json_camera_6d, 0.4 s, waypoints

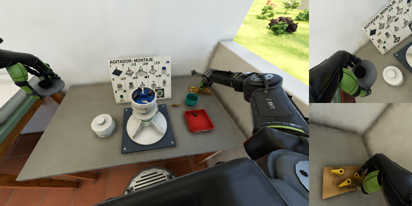R 379 -114 834, 0 64 76, 56 -63 53, 10, tips 15 29 124, 15 64 126, 7 44 74, -10 40 66, -22 39 60. L -352 -54 336, 0 64 77, 8 76 -64, 80, tips 15 -2 124, 21 -98 126, 4 -97 125, -12 -94 121, -28 -95 107. Camera 583, 0 -64 -77
{"right": {"position": [0.379, -0.114, 0.834], "rotation": [-0.825, -0.434, 0.362, 0.565, -0.630, 0.533], "gripper": 0.010, "thumb": [0.015, 0.029, 0.124], "index": [0.015, 0.064, 0.126], "middle": [0.007, 0.044, 0.074], "ring": [-0.010, 0.040, 0.066], "little": [-0.022, 0.039, 0.060]}, "left": {"position": [-0.352, -0.054, 0.336], "rotation": [0.997, -0.065, 0.048, 0.080, 0.763, -0.642], "gripper": 0.080, "thumb": [0.015, -0.002, 0.124], "index": [0.021, -0.098, 0.126], "middle": [0.004, -0.097, 0.125], "ring": [-0.012, -0.094, 0.121], "little": [-0.028, -0.095, 0.107]}}

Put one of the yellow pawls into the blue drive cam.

{"right": {"position": [0.379, -0.114, 0.834], "rotation": [-0.825, -0.434, 0.362, 0.565, -0.630, 0.533], "gripper": 0.000, "thumb": [0.015, 0.038, 0.124], "index": [0.016, 0.053, 0.126], "middle": [0.006, 0.044, 0.074], "ring": [-0.010, 0.040, 0.066], "little": [-0.022, 0.039, 0.060]}, "left": {"position": [-0.352, -0.055, 0.336], "rotation": [0.997, -0.066, 0.047, 0.080, 0.763, -0.641], "gripper": 0.065, "thumb": [0.016, -0.025, 0.123], "index": [0.019, -0.092, 0.127], "middle": [0.006, -0.086, 0.125], "ring": [-0.012, -0.093, 0.122], "little": [-0.028, -0.096, 0.107]}}
